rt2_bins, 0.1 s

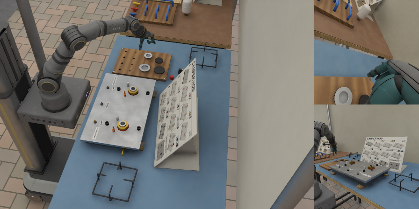R 454 374 86, -1 -1 -100, 70 71 -1, 57, tips 13 -8 104, 13 86 105, 5 37 62. Base. Camera 713 -1008 1229, -9 65 -76, 98 17 3

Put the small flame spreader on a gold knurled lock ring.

0 128 128 128 128 128 128 69 128 128 128 128 128 128 128 128 128 128 128 128
